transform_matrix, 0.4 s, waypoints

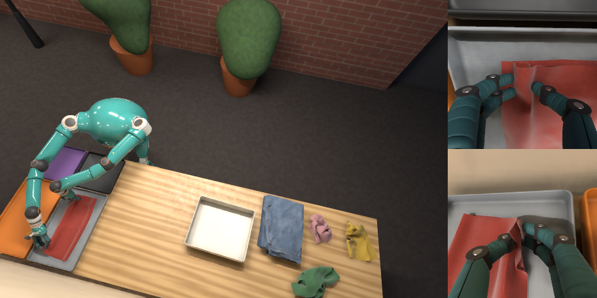R 839 -265 842, 69 13 -72, -2 -98 -19, 0, tips 0 -11 147, 12 7 147, -12 5 148. L 533 -185 822, 0 0 -100, 23 97 0, 23, tips 0 21 145, 12 -20 146, -12 -17 146. Base. Camera 1011 742 2483, -48 3 -87, -3 100 5
right matrix: 0.727 -0.022 0.686 0.839 -0.148 -0.981 0.126 -0.265 0.671 -0.193 -0.716 0.842; gripper: 0.000; thumb: 0.000 -0.011 0.147; index: 0.012 0.007 0.147; middle: -0.012 0.005 0.148
left matrix: -0.973 0.233 0.004 0.533 0.233 0.973 -0.001 -0.185 -0.004 0.000 -1.000 0.822; gripper: 0.023; thumb: 0.000 0.021 0.145; index: 0.012 -0.020 0.146; middle: -0.012 -0.017 0.146
base: 0.000 0.000 0.000

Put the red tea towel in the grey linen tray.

right thumb: 0.000 0.008 0.137; index: 0.012 -0.007 0.141; middle: -0.012 -0.009 0.140
left matrix: -0.972 0.233 0.005 0.531 0.233 0.972 0.000 -0.192 -0.004 0.001 -1.000 0.822; gripper: 0.056; thumb: 0.000 0.038 0.146; index: 0.012 -0.037 0.147; middle: -0.012 -0.037 0.147
